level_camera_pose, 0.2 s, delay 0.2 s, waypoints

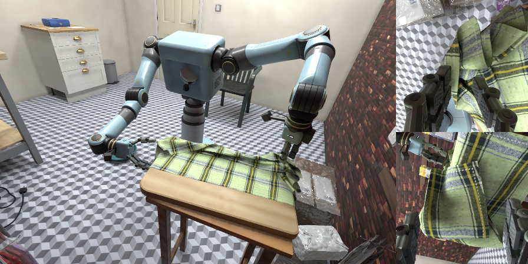R -139 471 562, 98 0 -20, -7 95 -32, 89. L 322 390 486, 14 98 16, -68 21 -70, 26. Camera 1174, 4 54 84, 100 -7 0
R465618391598500480493595468089 L581597371514598516432521430026

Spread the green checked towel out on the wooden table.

R470615389598500481493595468064 L581602373514598515431521431026
